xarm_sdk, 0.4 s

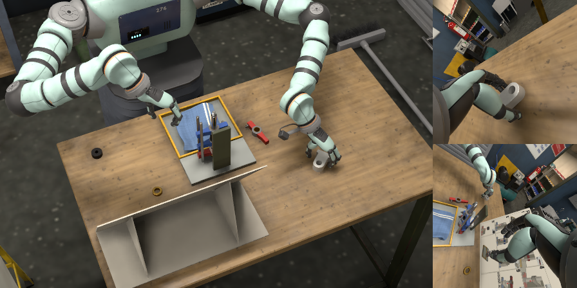R 499 -102 274, -1 0 -100, 65 76 0, 40, tips 13 13 104, 18 65 106, 4 66 105. L 619 309 18, 0 0 -100, -79 -61 0, 52, tips 13 -5 105, 18 -70 105, 3 -70 105. Base. Camera 1533 -394 1549, -56 24 -79, 40 92 -1
right.set_servo_cartesian([499.0, -102.0, 274.1, -179.7, -0.2, 139.7])
right.set_gripper_position(426)
right.move_thumb(12.6, 12.6, 104.4)
right.move_index(17.5, 65.4, 105.7)
right.move_middle(3.8, 65.8, 105.1)
left.set_servo_cartesian([618.6, 309.0, 18.2, -180.0, 0.3, -52.4])
left.set_gripper_position(551)
left.move_thumb(13.2, -5.2, 104.8)
left.move_index(18.0, -70.4, 105.4)
left.move_middle(3.5, -69.7, 105.3)
base.move(0.0, 0.0, 0.0)

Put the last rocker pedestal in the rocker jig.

right.set_servo_cartesian([499.2, -102.0, 274.1, -179.8, -0.3, 139.7])
right.set_gripper_position(429)
right.move_thumb(12.7, 12.1, 104.4)
right.move_index(17.5, 65.5, 105.7)
right.move_middle(3.8, 65.7, 105.1)
left.set_servo_cartesian([619.3, 309.4, 16.2, -180.0, 0.3, -51.9])
left.set_gripper_position(449)
left.move_thumb(13.2, -11.7, 104.7)
left.move_index(17.8, -65.0, 105.5)
left.move_middle(3.5, -66.8, 105.3)
base.move(0.1, -0.2, 0.0)
